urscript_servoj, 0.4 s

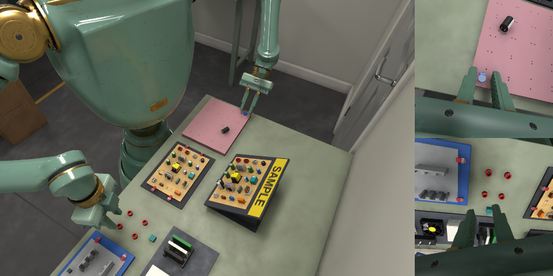R joints 23 62 -38 130 89 -102 42, 346 -273 923, 13 12 -99, -67 74 0, 26. L joints -48 81 -6 117 129 -22 90, 233 309 840, 25 -64 -73, -93 -37 1, 23. Torso joints 387. Base. Camera 694 -275 1585, -47 40 -79, 64 77 1
servoj([0.4053, 1.0878, -0.6678, 2.2658, 1.5542, -1.7750, 0.7323]) # right
rq_move(194) # right
servoj([-0.8335, 1.4061, -0.1003, 2.0406, 2.2488, -0.3831, 1.5759]) # left
rq_move(202) # left
set_torso([0.387])
set_base([0.000, 0.000, 0.0000])

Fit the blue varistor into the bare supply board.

servoj([0.4068, 1.0885, -0.6680, 2.2678, 1.5559, -1.7769, 0.7347]) # right
servoj([-0.7577, 1.0651, 0.0123, 1.8190, 2.5933, -0.8801, 1.3339]) # left
